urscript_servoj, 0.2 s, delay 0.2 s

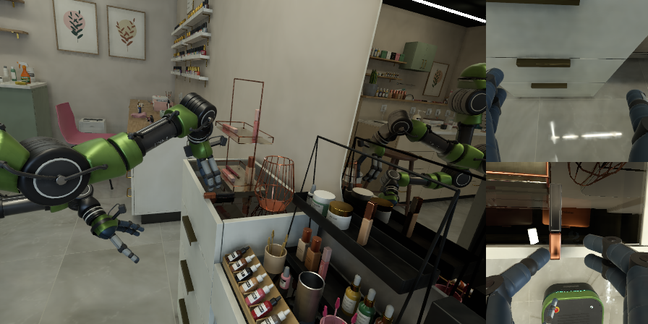R joints -29 53 59 23 -86 110, 714 144 914, 30 -11 -95, 10 -98 15, 36, tips 0 -27 145, 12 26 147, -12 26 146. L joints 19 -17 105 58 -73 37, 502 227 674, 76 -5 -65, -8 -100 -2, 126, tips 0 75 145, 12 -74 147, -12 -74 147. Torso joints 495. Camera 503 -580 1231, 38 88 -30, 93 -36 11
servoj([-0.5105, 0.9305, 1.0257, 0.4067, -1.4963, 1.9154]) # right
rq_move(183) # right
set_thumb([0.000, -0.027, 0.145]) # right
set_index([0.012, 0.026, 0.147]) # right
set_middle([-0.012, 0.026, 0.146]) # right
servoj([0.3252, -0.2888, 1.8372, 1.0159, -1.2692, 0.6429]) # left
rq_move(0) # left
set_thumb([0.000, 0.075, 0.145]) # left
set_index([0.012, -0.074, 0.147]) # left
set_middle([-0.012, -0.074, 0.147]) # left
set_torso([0.495])

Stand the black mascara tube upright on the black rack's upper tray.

servoj([-0.4873, 0.9341, 0.9648, 0.5062, -1.3703, 2.0251]) # right
set_index([0.012, 0.026, 0.146]) # right
